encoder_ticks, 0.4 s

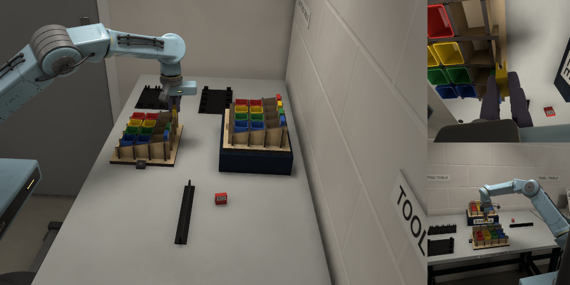R joints -13 49 34 65 -51 86 -77, 615 305 136, 0 0 -100, 99 11 0, 11. Torso joints 490. Base. Camera 782 -785 731, -2 83 -55, 100 4 2
1905,2608,2433,2793,1466,3024,1176,11,490,0,0,2048

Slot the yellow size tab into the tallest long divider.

1885,2609,2421,2828,1484,2980,1295,0,490,0,0,2048
